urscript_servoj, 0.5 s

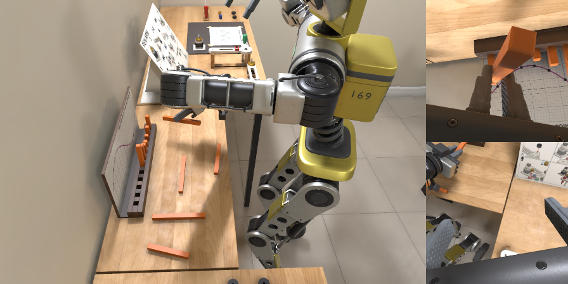R joints 41 64 11 129 -76 110 -173, 335 -279 377, 41 41 -82, 71 -70 0, 110. L joints 88 6 -120 107 -144 91 109, 456 25 101, 74 18 -65, -1 97 25, 13. Torso joints 441. Base. Camera 101 781 769, 21 -69 -69, -96 -29 0
servoj([0.7077, 1.1134, 0.1971, 2.2482, -1.3189, 1.9134, -3.0109]) # right
rq_move(0) # right
servoj([1.5350, 0.1094, -2.0881, 1.8748, -2.5109, 1.5900, 1.9084]) # left
rq_move(225) # left
set_torso([0.441])
set_base([0.000, 0.000, 0.0000])

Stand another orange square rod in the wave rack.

servoj([0.7443, 1.1234, 0.1722, 2.2366, -1.3067, 1.9140, -3.0042]) # right
servoj([1.7056, 0.1944, -2.1689, 2.0447, -2.4414, 1.5094, 1.6267]) # left
rq_move(255) # left
set_torso([0.435])
set_base([0.000, 0.000, -0.0003])
